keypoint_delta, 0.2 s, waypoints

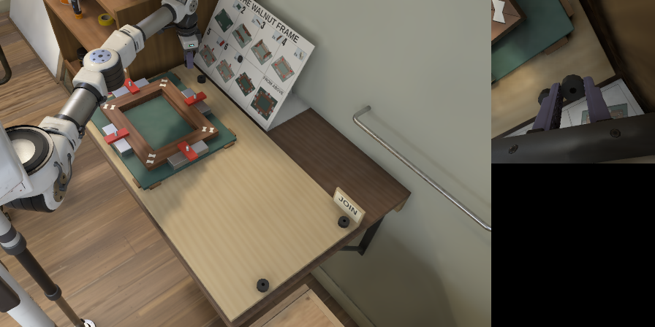R -148 961 1199, 0 100 1, -33 0 94, 28. Base. Camera 1028, 4 78 62, 100 -5 0

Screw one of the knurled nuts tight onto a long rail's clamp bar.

R483468468507499512494500486 B500500500
